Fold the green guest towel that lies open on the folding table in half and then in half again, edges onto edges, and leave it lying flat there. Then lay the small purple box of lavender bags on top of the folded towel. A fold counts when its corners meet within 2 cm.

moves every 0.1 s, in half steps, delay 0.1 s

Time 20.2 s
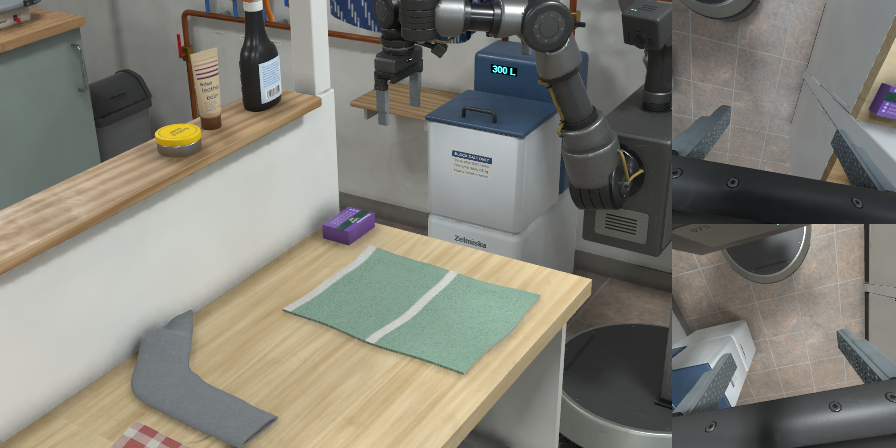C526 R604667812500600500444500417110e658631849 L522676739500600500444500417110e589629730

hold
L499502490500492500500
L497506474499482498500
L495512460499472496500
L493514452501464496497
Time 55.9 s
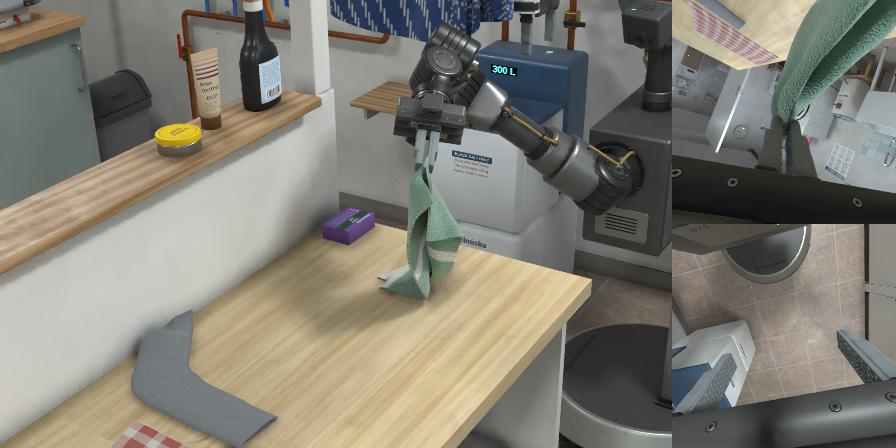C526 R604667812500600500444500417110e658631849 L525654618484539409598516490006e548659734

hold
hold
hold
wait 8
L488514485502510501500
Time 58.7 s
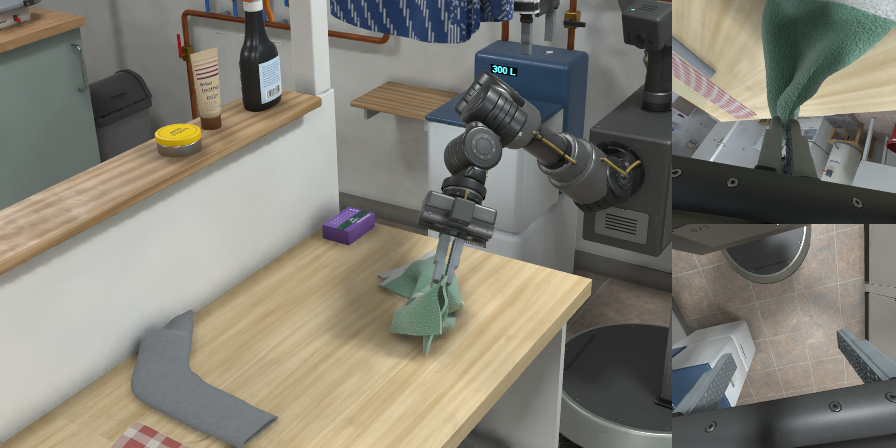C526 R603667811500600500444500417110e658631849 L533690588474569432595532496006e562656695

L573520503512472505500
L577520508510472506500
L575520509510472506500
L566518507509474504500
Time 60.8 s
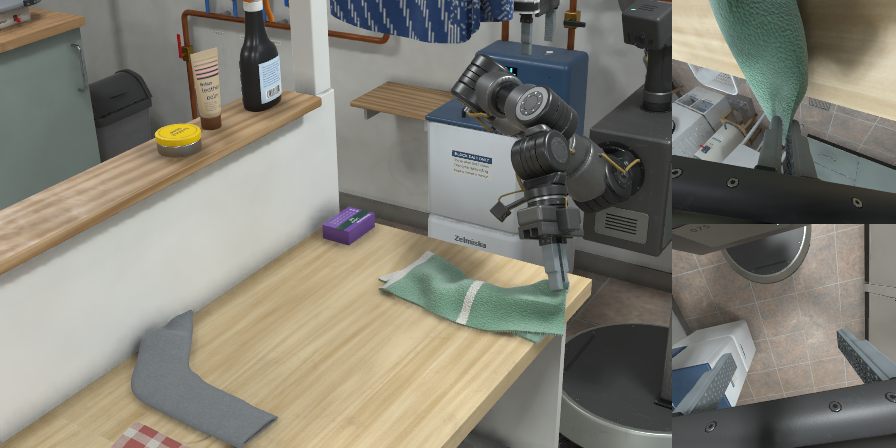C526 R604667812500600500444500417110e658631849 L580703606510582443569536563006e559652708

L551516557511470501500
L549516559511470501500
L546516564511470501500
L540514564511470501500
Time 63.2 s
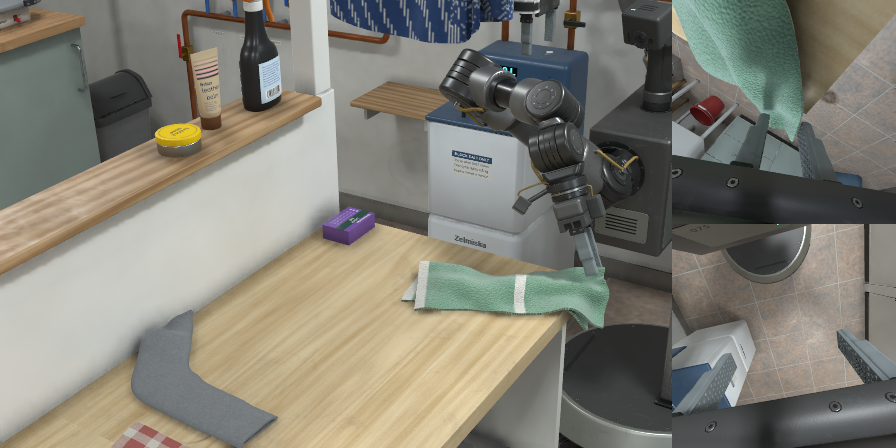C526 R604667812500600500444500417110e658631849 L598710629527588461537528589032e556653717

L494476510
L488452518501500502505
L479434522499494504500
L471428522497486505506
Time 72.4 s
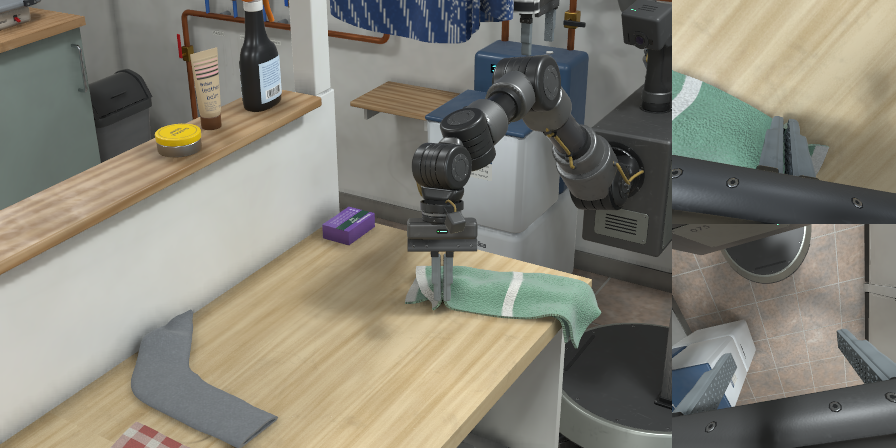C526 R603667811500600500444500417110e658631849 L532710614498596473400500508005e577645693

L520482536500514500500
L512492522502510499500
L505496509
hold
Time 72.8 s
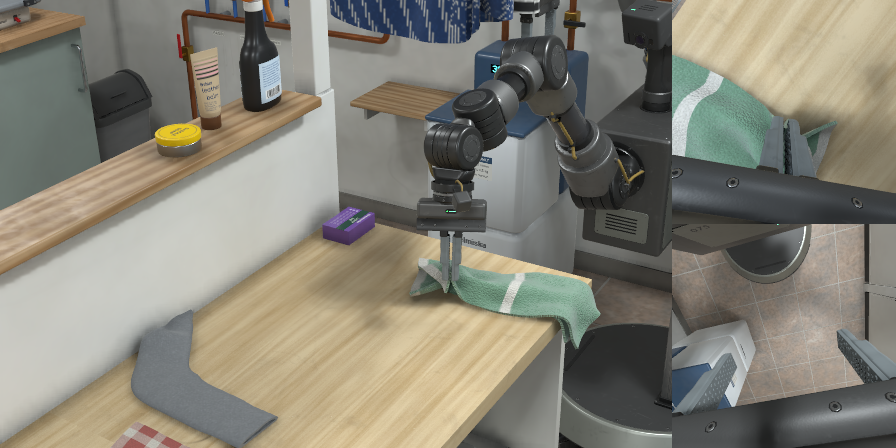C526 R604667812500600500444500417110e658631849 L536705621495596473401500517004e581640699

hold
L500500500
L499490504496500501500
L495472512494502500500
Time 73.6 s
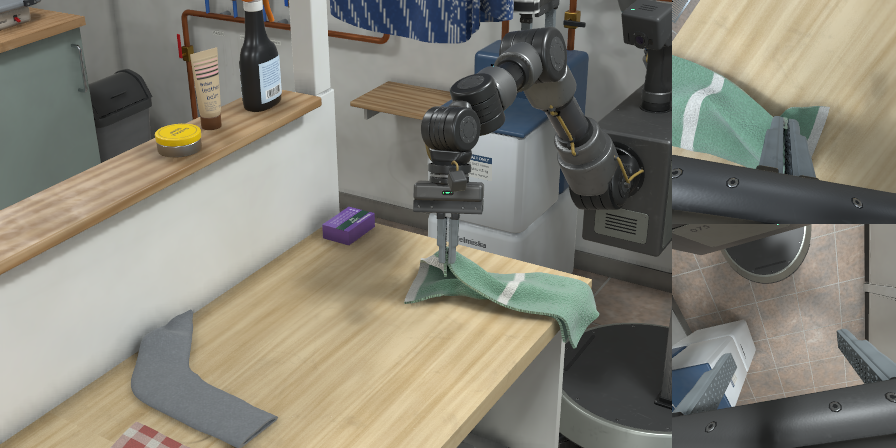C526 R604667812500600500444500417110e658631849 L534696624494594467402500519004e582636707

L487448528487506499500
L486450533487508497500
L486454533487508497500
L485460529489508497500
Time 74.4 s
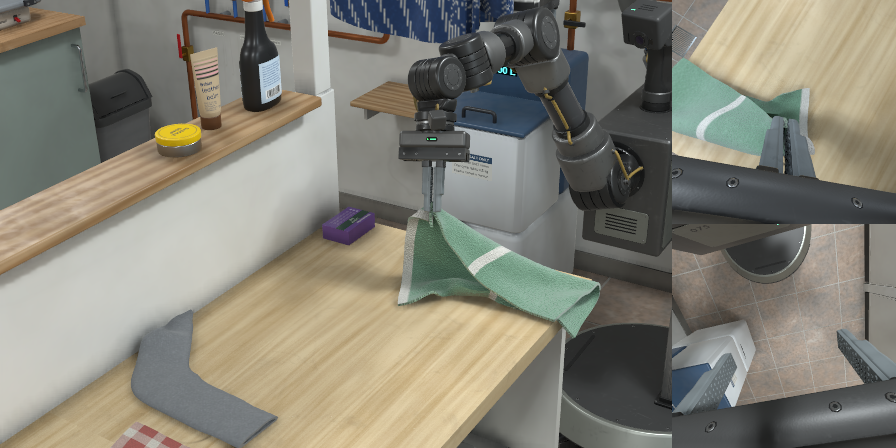C526 R604667812500600500444500417110e658631849 L529680634493589455404505527004e581633720

hold
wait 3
L501502498
L499518490502492501500
L497534480507484502500
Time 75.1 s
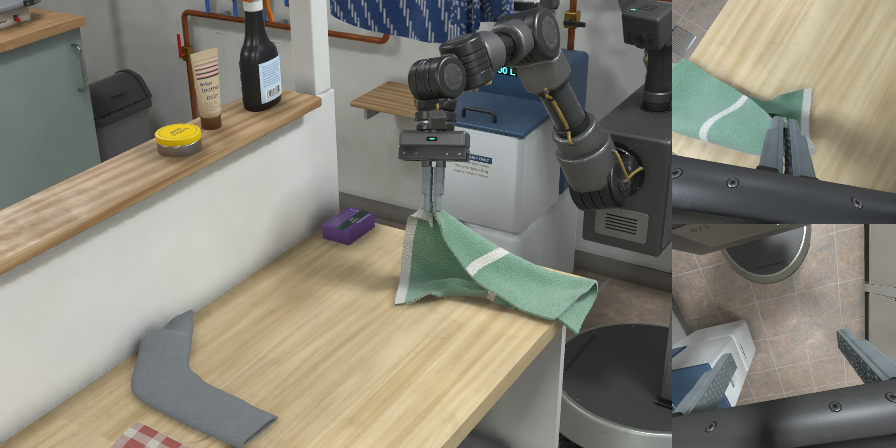C526 R604667812500600500444500417110e658631849 L530681634493589455404505526004e581634719

L493544473511480503500
L494548471514478505500
L495550472513478503500
L495550474511476503500
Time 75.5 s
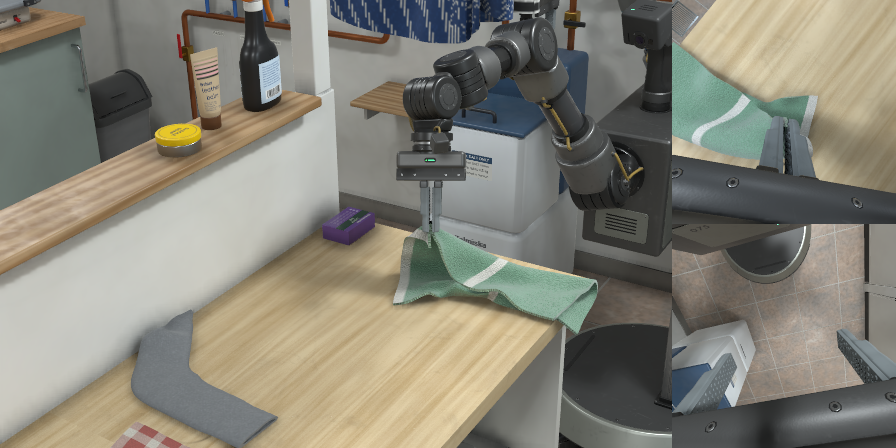C526 R604667811500600500444500417110e658631849 L528690628496592462401501512004e578638709

L493550475511476501500
L494550477511478501500
L492546479509480502500
L495540481508482500500
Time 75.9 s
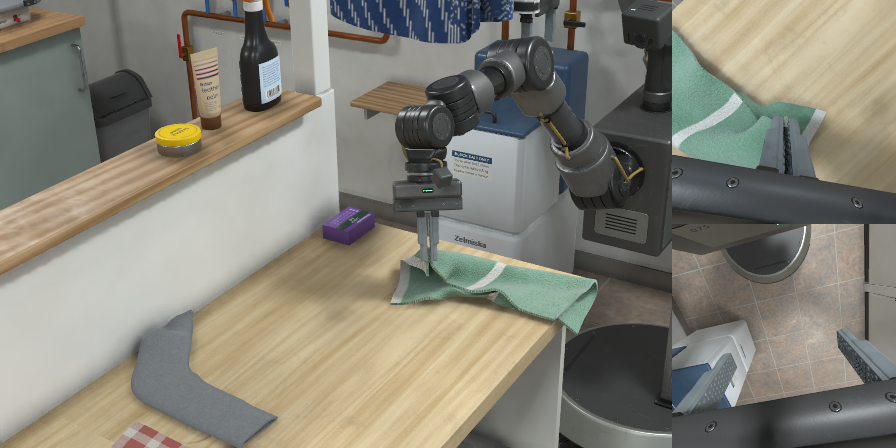C526 R604667812500600500444500417110e658631849 L527699624501595468400500498004e575642702

L497524488
L499508496502496499500
hold
hold
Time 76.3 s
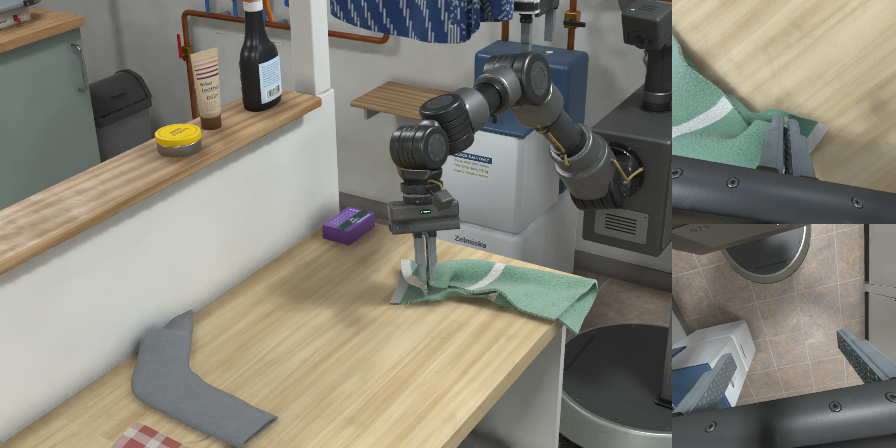C526 R604667811500600500444500417110e658631849 L526705621503596472401500489004e573646697

hold
hold
L489504497500504500500
L478508494501508502500
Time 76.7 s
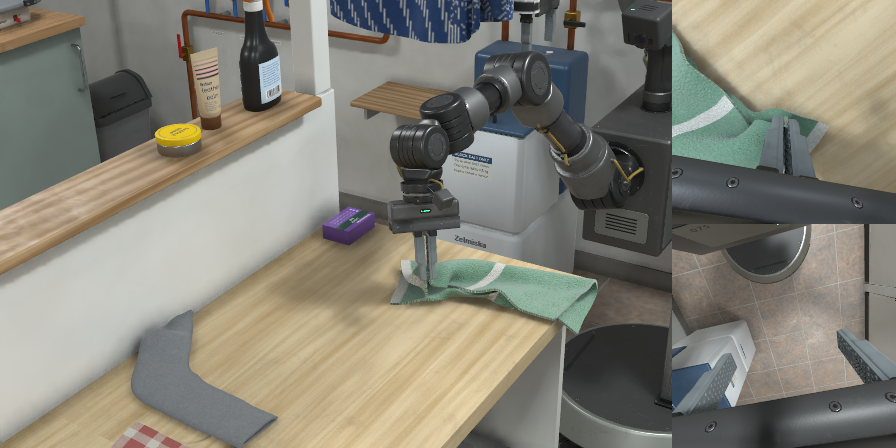C526 R604667812500600500444500417110e658631849 L526705621503596472401500490004e573646697

L471512491501512502500
L472514489500512500500
L481516493498510501500
L493520496
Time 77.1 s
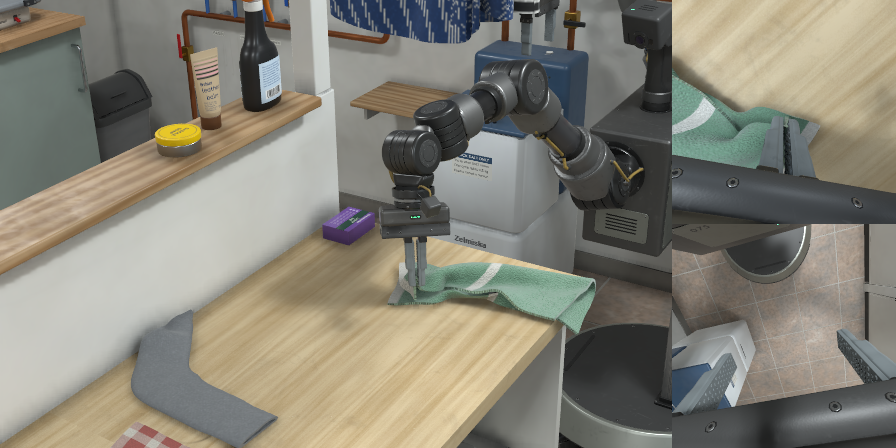C526 R604667811500600500444500417110e658631849 L521707619501596473400500497004e571649694

L506522500501502502500
L515522500
L512516499
hold
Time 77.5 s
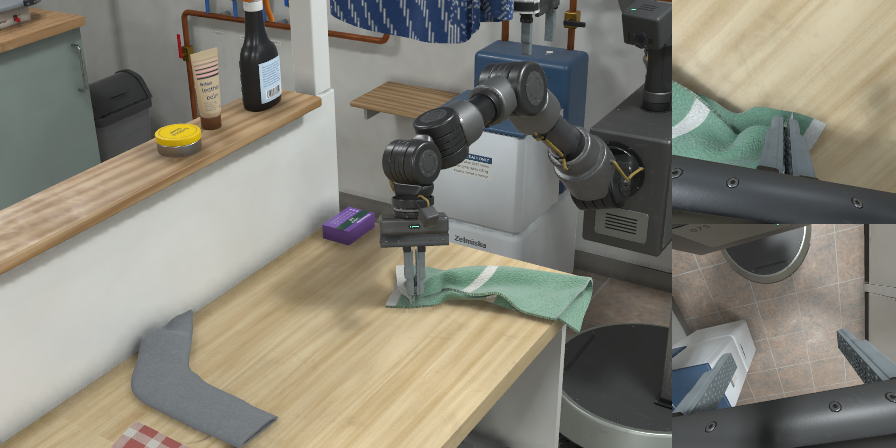C526 R604667812500600500444500417110e658631849 L522712619499596472400499499004e571649694

L502500499
hold
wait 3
L500504500499502498500
L500508500
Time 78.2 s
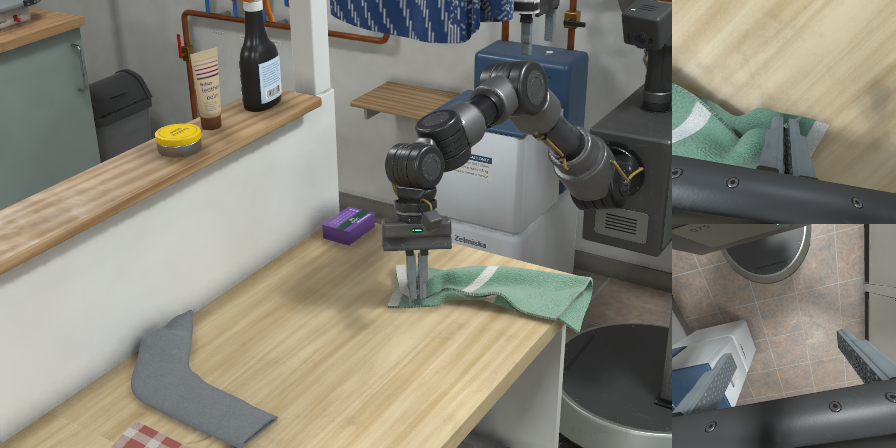C526 R604667812500600500444500417110e658631849 L522712619500596472400499499004e571649694

L500506500
L500502500
hold
L500502500500500500510
L500502500500500500505
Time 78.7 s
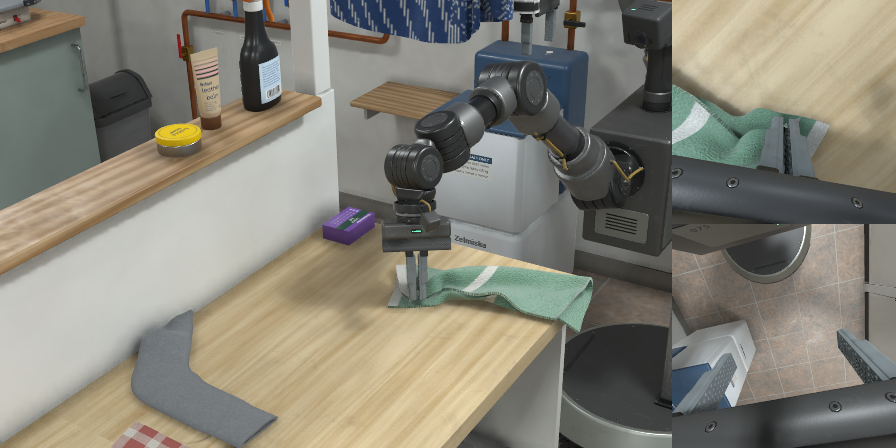C526 R604667812500600500444500417110e658631849 L522713619500596472400500500004e571650694

hold
hold
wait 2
L500502500500500500509
hold
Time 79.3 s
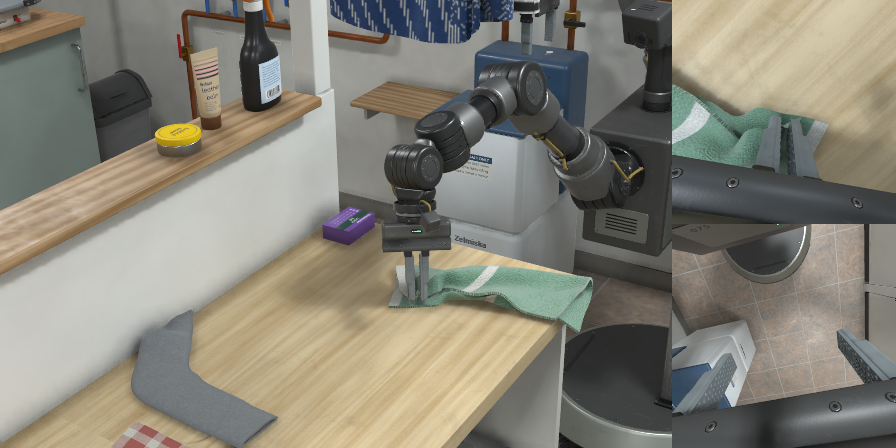C526 R604667812500600500444500417110e658631849 L522713619500596472400500500009e571649694

L500504500
hold
L500502500500500500510
hold
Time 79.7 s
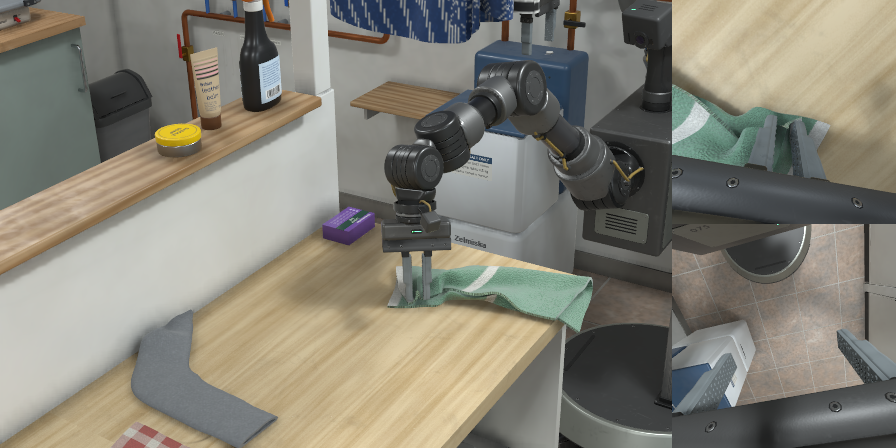C526 R604667812500600500444500417110e658631849 L522713619500596472400500500027e571649694

L500504500500500500509
hold
L500502500500500500510
hold
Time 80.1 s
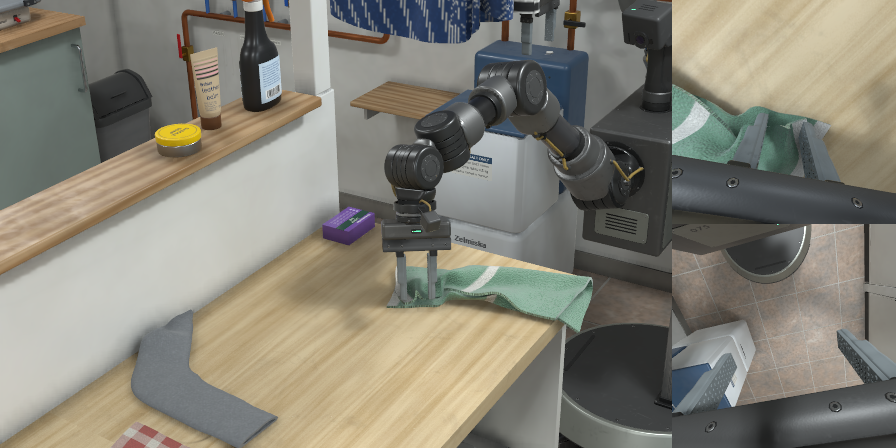C526 R604667812500600500444500417110e658631849 L522713619500596472400500500042e571649694

L500504500500500500509
hold
L500504500500500500510
hold
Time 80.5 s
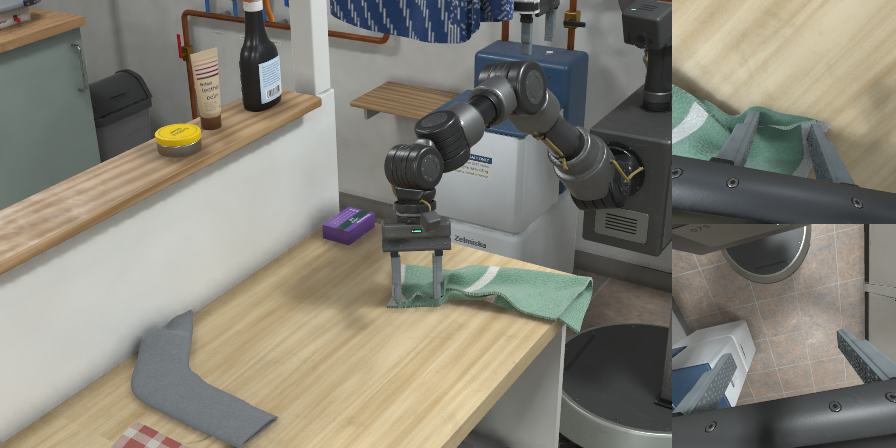C526 R604667812500600500444500417110e658631849 L522713619500596472400500500060e571649694

L500502500
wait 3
L500506500
L500508500
hold
L499506498501500498490
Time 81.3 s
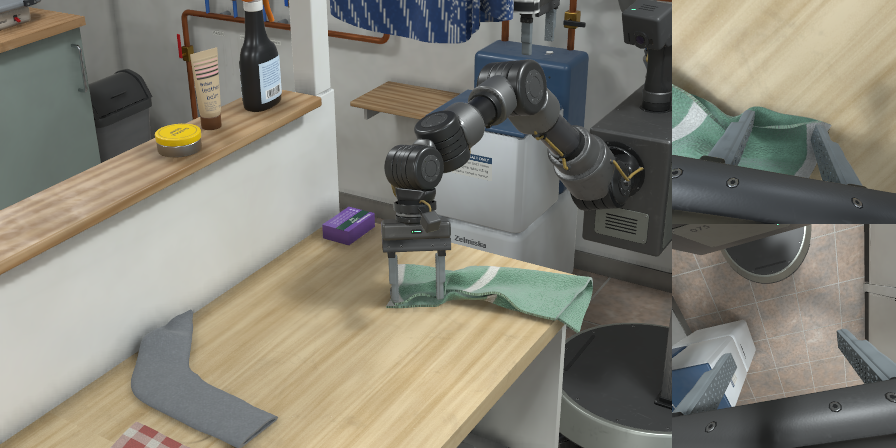C526 R604667812500600500444500417110e658631849 L522713619500596472400500500063e570649694

L499508498
hold
hold
L502508499500500500490
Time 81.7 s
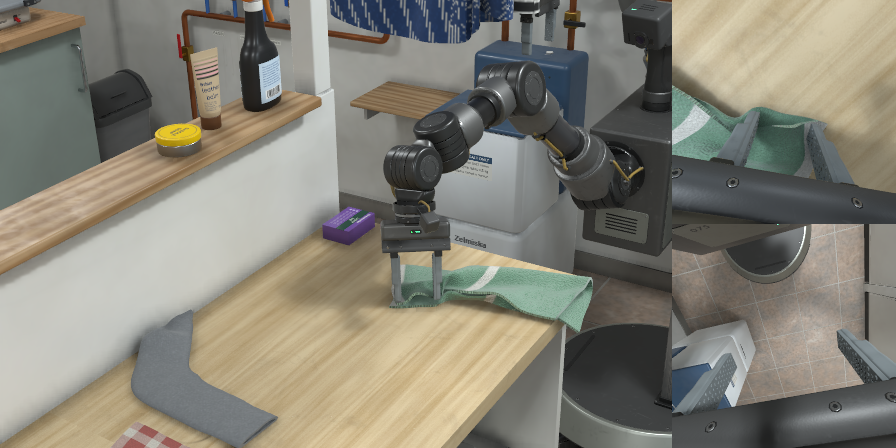C526 R604667812500600500444500417110e658631849 L522713619500596472400500500053e570650694

hold
L500508500500500500497
hold
L500508500502500499490
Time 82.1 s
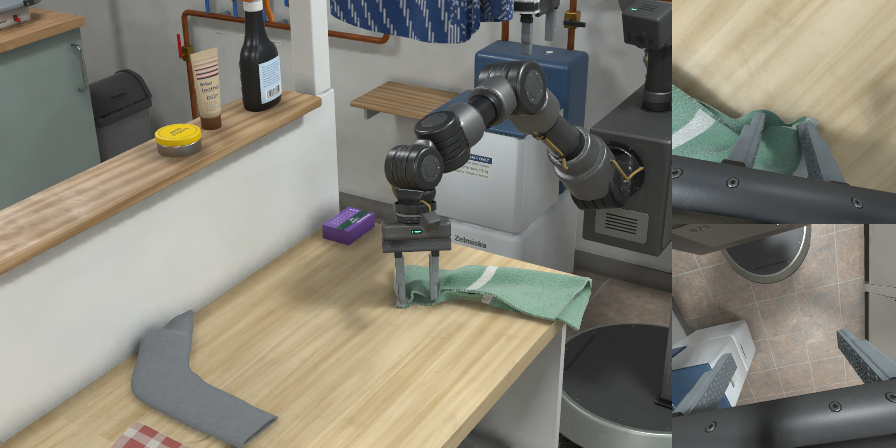C526 R604667812500600500444500417110e658631849 L522713619500596472400500500041e570649694

hold
hold
L499508498
L499510498500500500490
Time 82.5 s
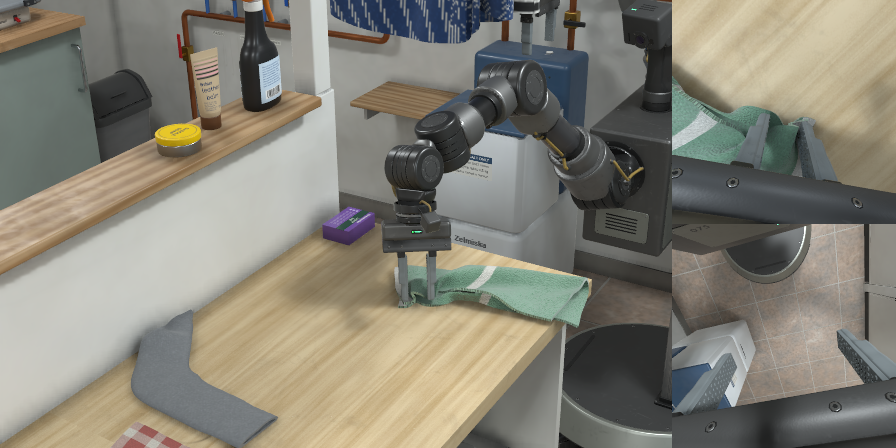C526 R604667812500600500444500417110e658631849 L522713619500596472400500500032e570650694

hold
L500508500499500498497
hold
L500508500502500499490
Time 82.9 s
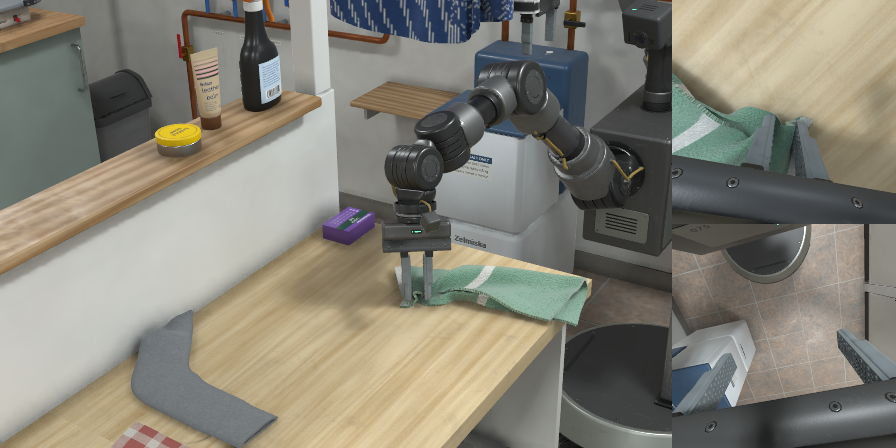C526 R604667812500600500444500417110e658631849 L522713619500596471400500500021e570650694

L500508500502500499500
L501510498502500499492
L499510498500500500492
L499508498500500500493
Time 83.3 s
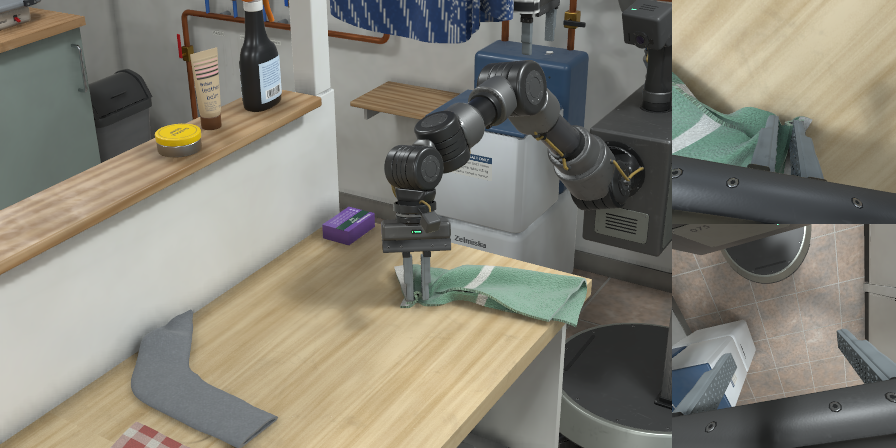C526 R604667812500600500444500417110e658631849 L522713619500596472400500500014e570650694

L500508500499500498493
L502510499501500498493
hold
hold
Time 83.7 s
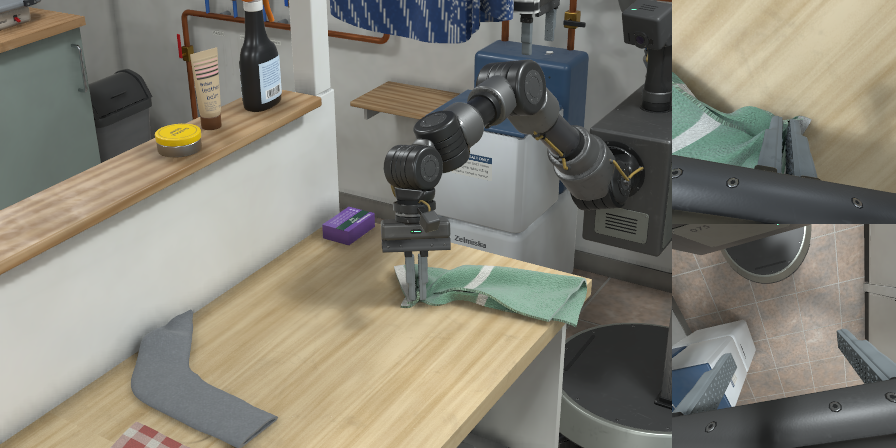C526 R604667812500600500444500417110e658631849 L522713619500596472400500500006e570650694

hold
L504482499498502499500
L508454498493504496500
L510428497490508494490
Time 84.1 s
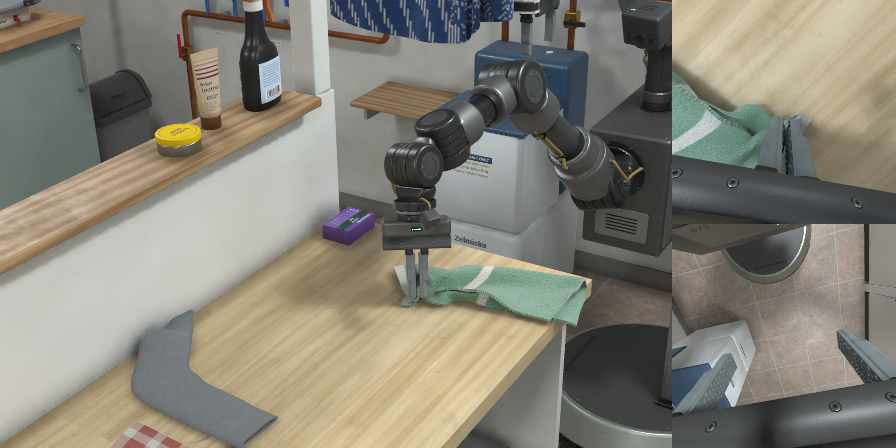C526 R603667811500600500444500417110e658631849 L523709618501595470400501501006e571648696

L512414499488508495500
L515412500486510495500
L516412498484512494500
L518412497481516493500
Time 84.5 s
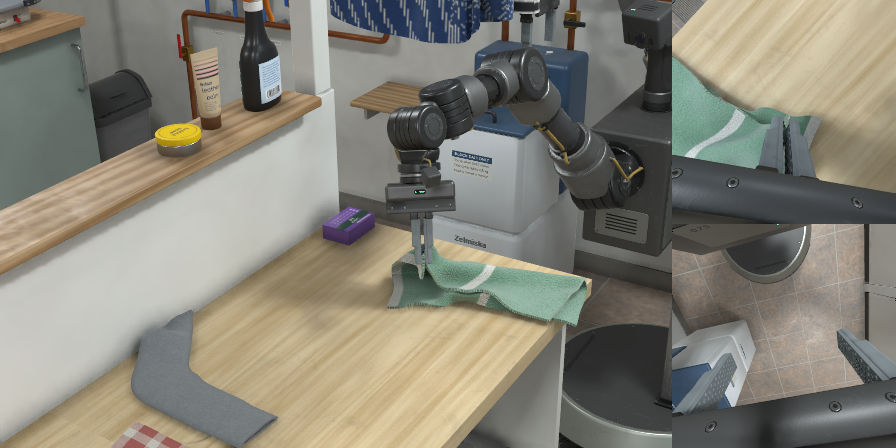C526 R604666812500600500444500417110e658631849 L525694618502593462400505507005e572645699

L520412497479518493500
L522414498479518493500
L522412498479520493500
L520412497479518493500
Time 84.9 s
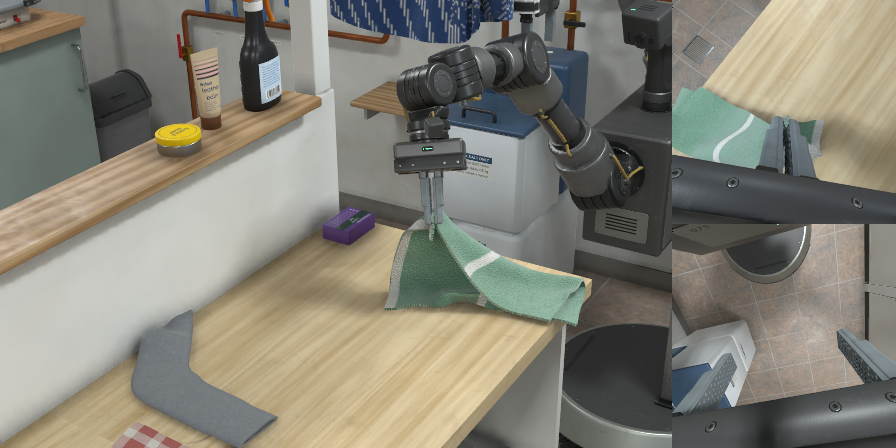C526 R604667812500600500444500417110e658631849 L529676618501586449402512518005e574641706

L520416497482518495500
L518426497484514494500
L514438498486512495500
L508466498
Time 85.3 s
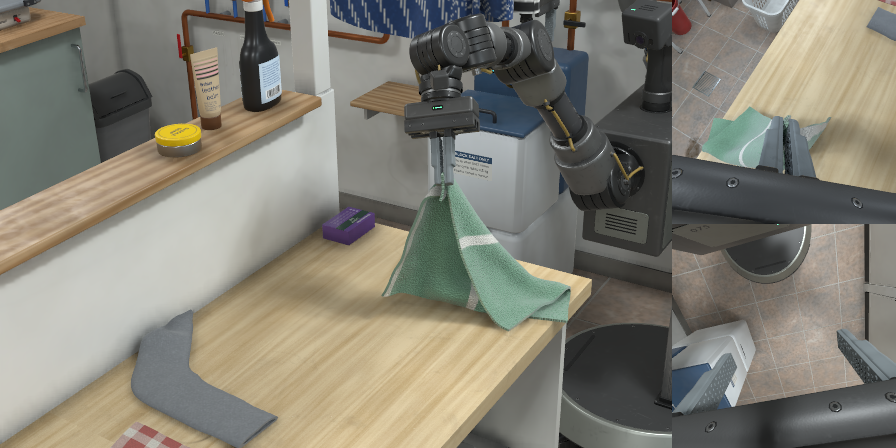C526 R604667812500600500444500417110e658631849 L533659617498579439406519527005e577638711

hold
hold
L500500500500502500500
hold
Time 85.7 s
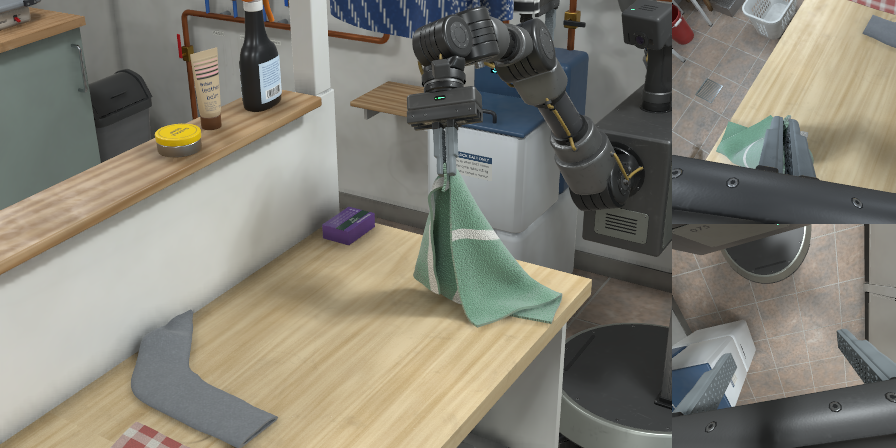C526 R604667811500600500444500417110e658631849 L534657617497578438406520529005e578637711

hold
hold
hold
hold
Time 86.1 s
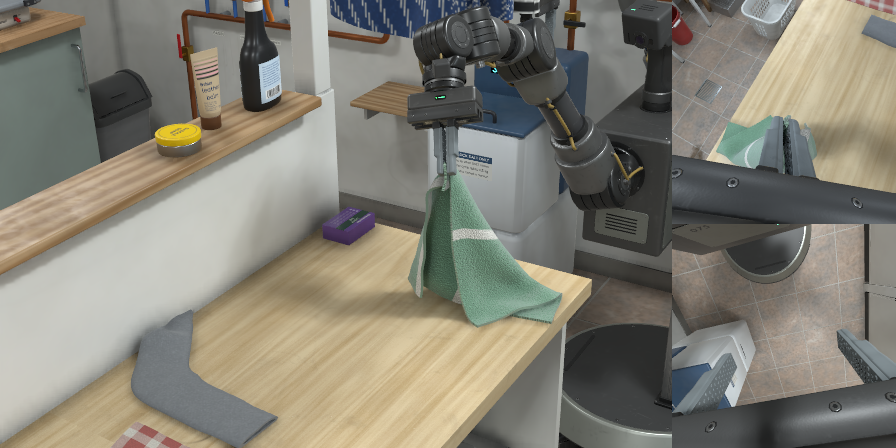C526 R604667812500600500444500417110e658631849 L534657617497578438406520529005e578637711

hold
hold
hold
hold
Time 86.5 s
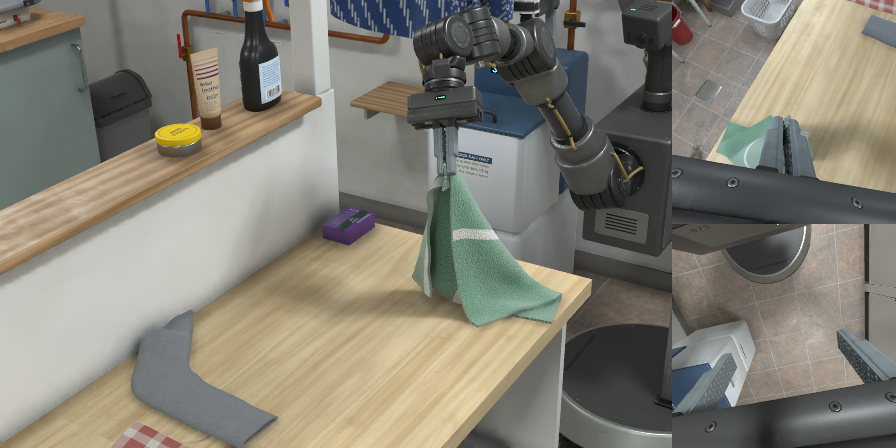C526 R604667812500600500444500417110e658631849 L534657617497578438406520529005e578637711

hold
hold
hold
hold
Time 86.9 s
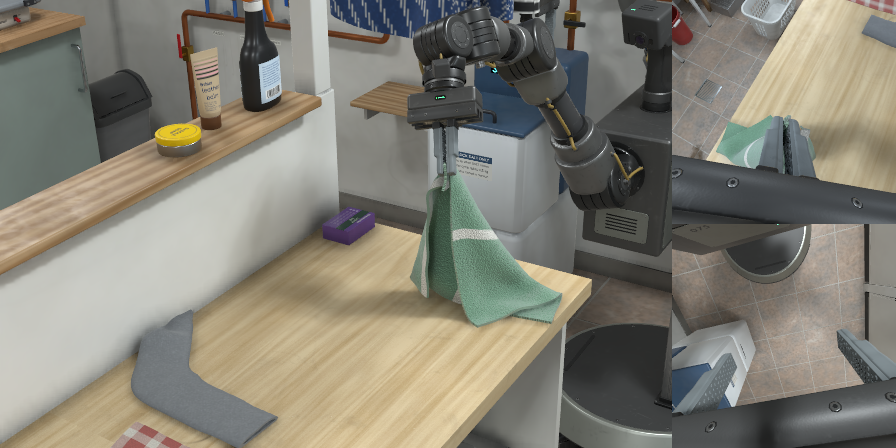C526 R604667812500600500444500417110e658631849 L534657617497578438406520529005e578637711

hold
hold
hold
hold
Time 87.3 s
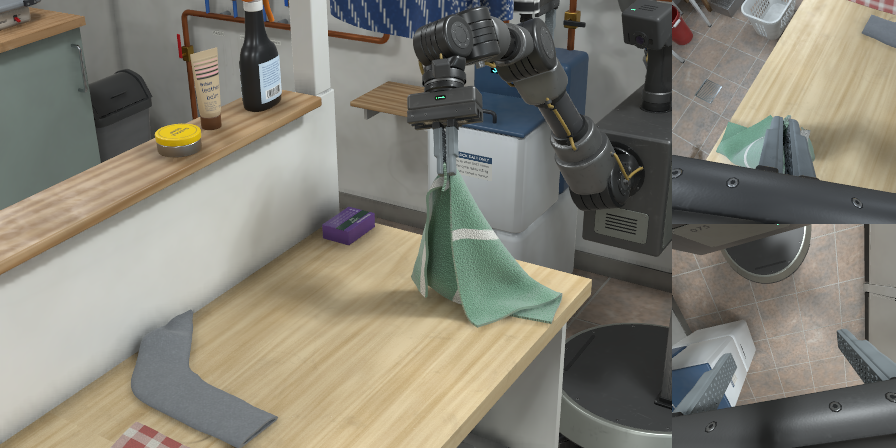C526 R604667812500600500444500417110e658631849 L534657617497578438406520529005e578637711

hold
hold
hold
hold
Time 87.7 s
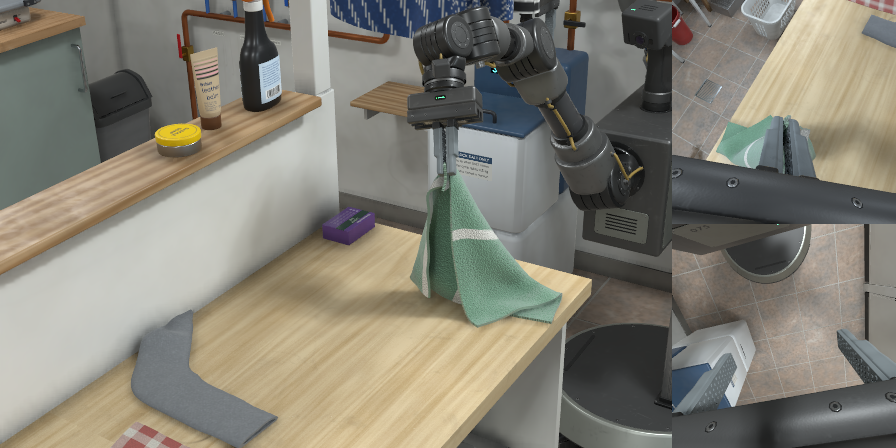C526 R604667812500600500444500417110e658631849 L534657617497578438406520529005e578637711

hold
hold
hold
hold
